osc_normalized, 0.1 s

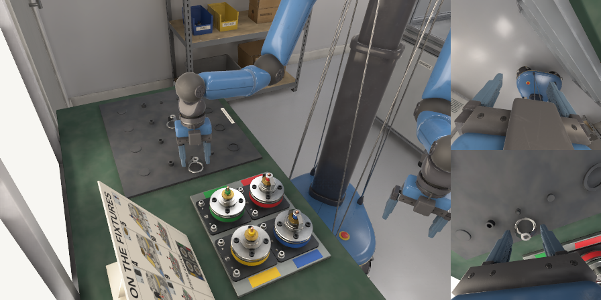R 556 -329 41, 10 9 -99, -65 76 0, 58. L 477 240 46, 0 0 -100, 0 -100 0, 94. Base. Camera 1133 81 704, -66 -36 -66, -49 87 2

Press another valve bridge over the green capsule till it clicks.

[0.001, 0.000, -0.025, 0.000, 0.000, 0.000, -0.24, 0.000, 0.000, 0.000, 0.000, 0.000, 0.000, -1.00, 0.000, 0.000, 0.000]
